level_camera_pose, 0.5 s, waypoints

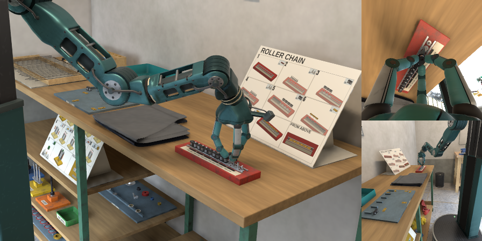R 150 495 1158, 0 100 0, -79 0 -61, 15, tips 0 -16 152, 14 8 153, -14 8 152. Base. Camera 551, 1 33 94, 100 -3 0
R537624539500600500421500439015t500500500i500500500m500500500 B500500500

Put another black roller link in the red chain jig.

R538624539500600500421500439000t500504498i498497499m501498499
